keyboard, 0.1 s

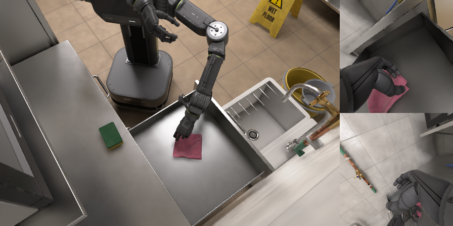R 15 642 600, 89 42 -17, -19 0 -98, 44, tips 12 11 105, 20 68 106, 5 67 106, -8 34 56, -18 33 50. L 41 1110 430, -13 99 0, 47 6 88, 28, tips 13 -19 105, 20 -59 105, 5 -60 105, -8 -34 55, -18 -33 50. Camera 1141, 0 90 43, 100 0 0

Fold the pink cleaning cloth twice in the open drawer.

L> a1 f1 i1 e3
